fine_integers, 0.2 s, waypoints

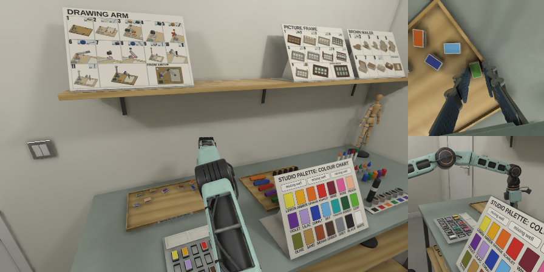R 731 -157 38, 10 -4 -99, -36 -93 0, 27. Base. Camera 7 105 666, 87 -30 -39, -33 -95 0
73059,-15650,3766,30624,-5729,1629,2711,0,0,0

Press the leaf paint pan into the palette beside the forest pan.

73185,-15627,3566,30627,-5724,1636,1206,1,0,0
